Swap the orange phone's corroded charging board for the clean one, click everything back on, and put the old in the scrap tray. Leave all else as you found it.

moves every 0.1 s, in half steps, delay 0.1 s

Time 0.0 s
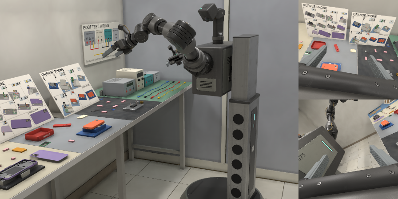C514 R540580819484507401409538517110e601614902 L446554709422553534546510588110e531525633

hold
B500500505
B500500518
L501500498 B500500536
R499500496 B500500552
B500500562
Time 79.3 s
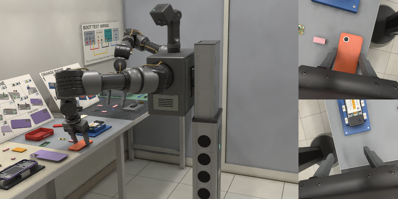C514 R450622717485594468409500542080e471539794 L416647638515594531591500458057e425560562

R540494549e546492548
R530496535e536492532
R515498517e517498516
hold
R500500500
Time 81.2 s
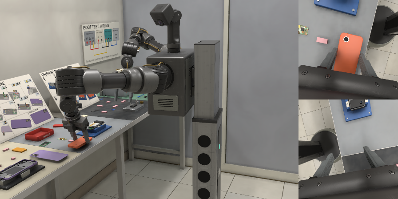C514 R458620726486594469409500542080e481537806 L416642638514594531591500458057e426557561

L501482502
hold
hold
hold
L503488512
L505474526
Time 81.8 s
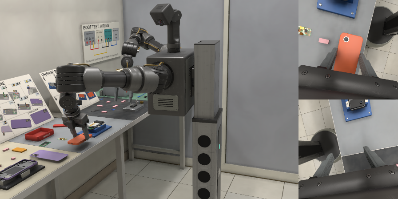C514 R458621726486594469409500542080e481537806 L416640638515594531591500458057e426556562

L509458547
L512450567
L515446585
L515448595e468456579
L517456601e468456589
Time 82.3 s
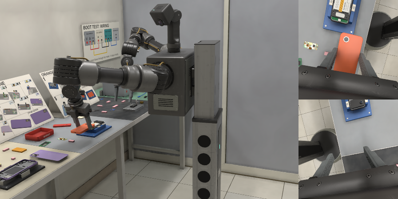C514 R458620726486594469409500542080e481537806 L419628654514594531591500458057e419547576

L518466605
L519484607
L519502607
L517530593
L512554574
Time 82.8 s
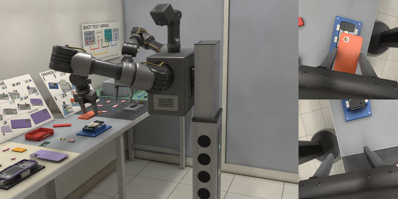C514 R458620726486594469409500542080e481537806 L423624682515594530591500458057e411544603

L507560542e484534550
L502550516
L501534502
L499522498
hold
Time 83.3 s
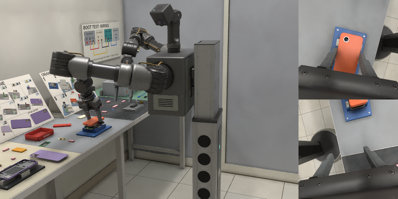C514 R458620726486594469409500541080e481537806 L424636690515594531591500458057e409551610

L500504500
hold
hold
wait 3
L501500498501500502500
L501504498
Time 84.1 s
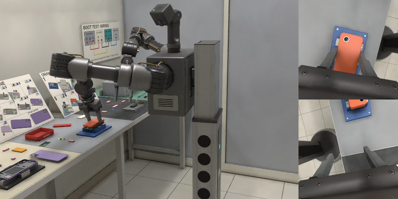C514 R458620726486594469409500542080e481537806 L424637690514594531591500458057e409551610

L499508498
L500510500
L500508500
L500508500
L500508500
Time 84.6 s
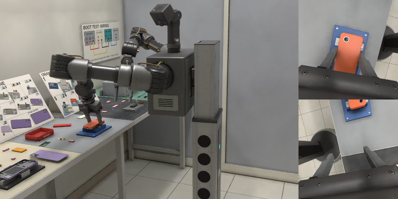C514 R458621726486594469409500542080e481537806 L424639689514594531591501458057e408553610

hold
hold
L499500498
L499496498
hold
hold
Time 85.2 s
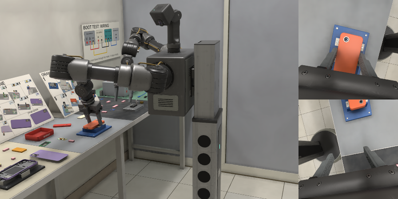C514 R458621727486594469409500542080e481537806 L424639689514594531591500458057e408553610

hold
L499496498501500502517
hold
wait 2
L500500500500500500500
hold
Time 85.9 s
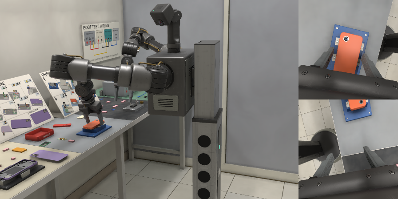C514 R458620726486594469409500542080e481537806 L424639689514594531591501458074e408552610

L501500502
hold
hold
L500484500
L497470497
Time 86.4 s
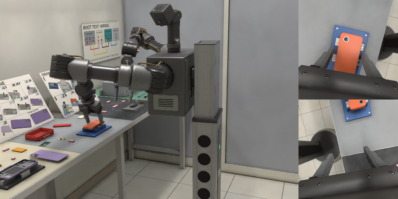C514 R458621726486594469409500542080e481537806 L424638689514594531591501458074e409552610

L484456486
L466454472500500500460
L444466455500500500460
L429482443500500500460
L419494437500500500460
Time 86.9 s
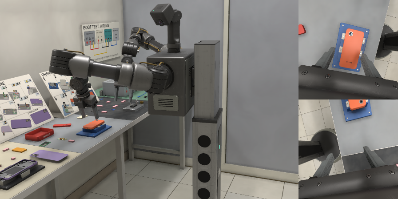C514 R458620727486594469409500542080e481537806 L418629684514594531591501458063e411547603

L417502438500500500471e511498458
L421512438
L421518438
L427528443
L435536449
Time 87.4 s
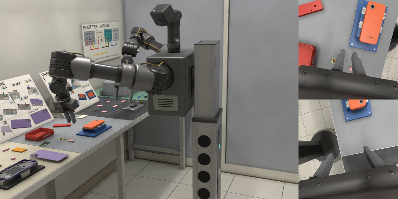C514 R458620726486594469409500542080e481537806 L397630668514594532591501458020e413548591

L456542466
L476540482498500501500
L492532494
L498520499
hold
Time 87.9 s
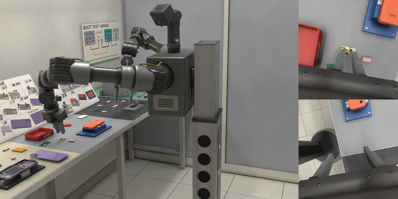C514 R458620726486594469409500542080e481537806 L387640660514594531591500457020e412553590

hold
hold
L501512502
L501526504502502499500
L502530501
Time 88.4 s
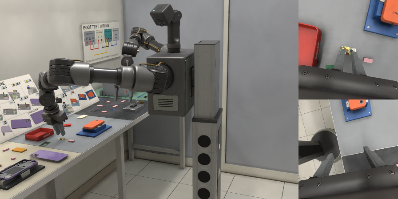C514 R458620726486594469409500542080e481537806 L387644660514594531590500457020e412556591

L500522500
L500514500
L500506500
hold
L500500500
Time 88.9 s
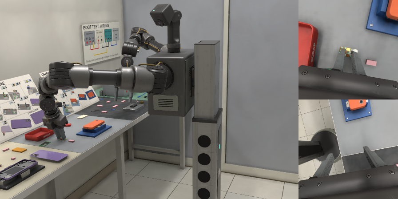C514 R458620726486594469409500542080e481537806 L387647660515594531590501457020e411558591

L500500500500500500480
hold
hold
hold
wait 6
L502494499
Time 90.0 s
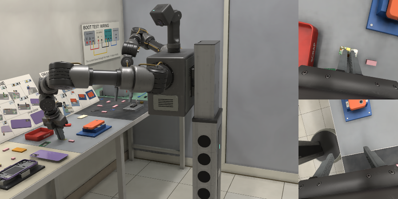C514 R458620726486594469409500542080e481537806 L387647660515594531590500457008e411558591

L502486499
L500472500
L500460500
L500456500
L501460502
